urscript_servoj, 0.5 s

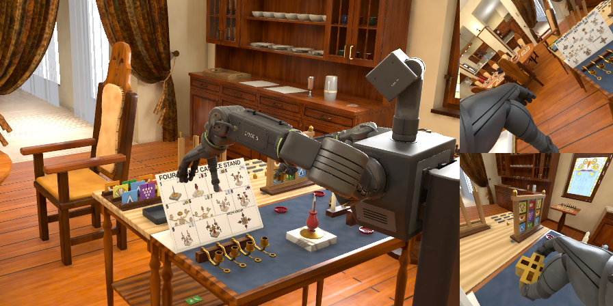R joints 84 29 -110 49 49 -57 136, 741 -348 212, 54 9 -84, 16 -99 0, 53, tips 12 7 105, 19 72 105, 5 72 105, -8 35 48, -18 34 44. L joints 52 127 -38 120 115 -58 6, 341 458 474, 0 0 -100, -100 0 0, 81, tips 13 10 103, 18 -89 104, 3 -90 105, -11 -90 102, -24 -88 86. Torso joints 831. Base. Camera -567 1302 918, 67 -69 -28, -71 -70 3
servoj([1.4624, 0.5064, -1.9145, 0.8533, 0.8498, -0.9932, 2.3782]) # right
rq_move(89) # right
set_thumb([0.012, 0.007, 0.105]) # right
set_index([0.019, 0.072, 0.105]) # right
set_middle([0.005, 0.072, 0.105]) # right
set_ring([-0.008, 0.035, 0.048]) # right
set_little([-0.018, 0.034, 0.044]) # right
servoj([0.8999, 2.2127, -0.6581, 2.1005, 2.0111, -1.0116, 0.1052]) # left
rq_move(0) # left
set_thumb([0.013, 0.010, 0.103]) # left
set_index([0.018, -0.089, 0.104]) # left
set_middle([0.003, -0.090, 0.105]) # left
set_ring([-0.011, -0.090, 0.102]) # left
set_little([-0.024, -0.088, 0.086]) # left
set_torso([0.831])
set_base([0.000, 0.000, 0.0000])

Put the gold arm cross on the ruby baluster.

servoj([1.4612, 0.5098, -1.9127, 0.8490, 0.8534, -0.9870, 2.3721]) # right
rq_move(135) # right
set_thumb([0.014, 0.031, 0.101]) # right
set_index([0.019, 0.061, 0.105]) # right
set_middle([0.005, 0.059, 0.103]) # right
set_ring([-0.008, 0.035, 0.047]) # right
servoj([0.8937, 2.2139, -0.6461, 2.1086, 2.0080, -1.0119, 0.1176]) # left
set_base([-0.011, 0.039, 0.0001])
